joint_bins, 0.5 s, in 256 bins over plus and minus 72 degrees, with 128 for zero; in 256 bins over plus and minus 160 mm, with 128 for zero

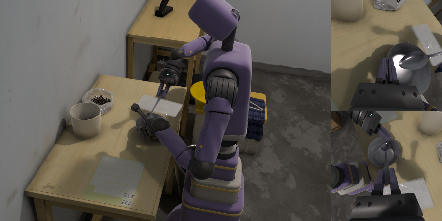R joints 23 76 -38 136 -94 43 -30, 280 -104 103, 21 70 -68, 96 -29 0, 13. L joints 7 37 -34 123 -147 46 12, 335 42 24, 54 -58 -61, -61 -77 19, 5. Torso joints 306. Camera 91 1166 951, 10 -80 -59, -98 -18 7

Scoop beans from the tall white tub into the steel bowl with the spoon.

187 82 122 111 113 194 180 35 128 128 128 128 128 128 128 18 128
